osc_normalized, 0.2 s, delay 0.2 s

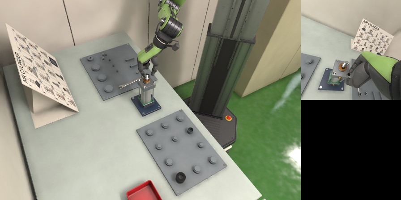R 396 -347 159, 5 11 -99, 42 -90 -8, 9, tips 15 30 125, 16 64 126, 7 44 75, -10 40 66. Base. Camera 1123 -170 881, -62 -14 -77, -26 97 3

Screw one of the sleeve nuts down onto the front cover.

[0.000, 0.000, 0.000, -0.071, 0.034, 0.180, 0.82, 0.000, 0.000, 0.000, 0.000, 0.000, 0.000, 0.000, 0.000, 0.000, 0.000, 0.000, 0.000, 0.000, 0.000, 0.000]
